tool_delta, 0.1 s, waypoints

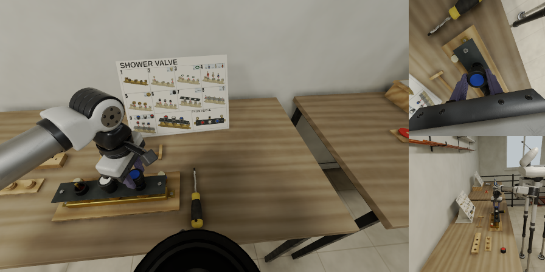R -184 417 243, 0 100 0, -22 0 -98, 39. Base. Head -6 47. Camera 553, 0 73 68, 100 0 0

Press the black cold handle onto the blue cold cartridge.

R500500502500500500461 B500500500
